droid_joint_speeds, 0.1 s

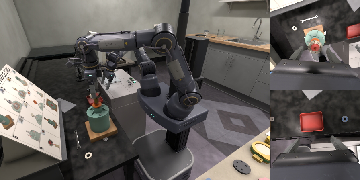R joints 103 44 101 134 -82 56 40, 359 -336 864, 42 0 -91, 0 -100 0, 110. L joints -31 40 2 66 -18 85 15, 499 -1 1023, 0 0 -100, -35 -94 0, 82. Torso joints 440. Base. Camera 609 622 1366, -41 -77 -49, -88 48 0

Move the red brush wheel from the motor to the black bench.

[0.00, 0.00, 0.00, 0.00, 0.00, 0.00, 0.00, 0.00, 0.03, 0.02, -0.01, 0.14, -0.01, -0.16, 0.02, 0.31, 0.000, 0.000, 0.000, 0.00]
